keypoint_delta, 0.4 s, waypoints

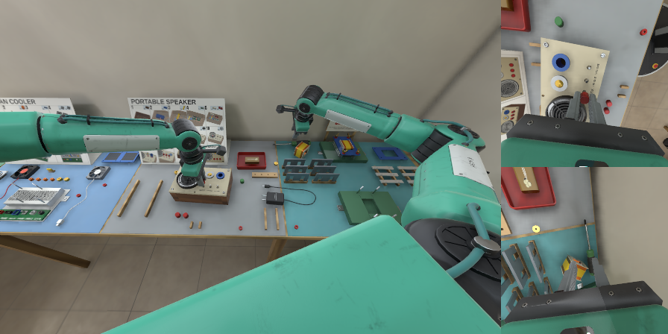R 201 469 620, 0 93 37, -2 -37 93, 30. L -179 498 368, 0 100 0, -8 0 -100, 17. Base. Head -20 49. Camera 611, 0 75 66, 100 0 0

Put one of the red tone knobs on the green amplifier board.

R500500500500500500500500500 L499511500501499509500499491 B500500500 E500500
